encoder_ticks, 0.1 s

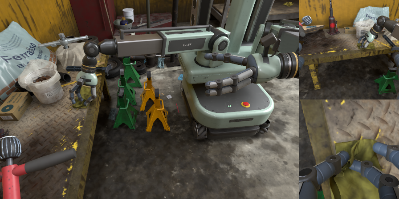R joints 74 97 185 16 -73 21, 298 -825 470, 36 -31 -88, -17 -95 27, 14, tips 0 -8 145, 12 41 147, -12 5 144. L joints -29 106 244 76 -81 19, 540 -370 760, -27 -95 -18, -96 28 0, 126, tips 0 75 145, 12 -74 147, -12 -74 147. Torso joints 106. Camera 916 -546 1024, -73 3 -68, 8 100 -4
2895,3147,185,2226,1217,2286,14,0,-8,145,12,41,147,-12,5,144,1719,3259,244,2918,1129,2260,126,0,75,145,12,-74,147,-12,-74,147,106

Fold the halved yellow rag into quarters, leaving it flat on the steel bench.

2880,3155,208,2177,1151,2320,12,0,-7,145,12,41,146,-12,3,144,1718,3259,244,2918,1129,2260,126,0,75,145,12,-74,147,-12,-74,147,106
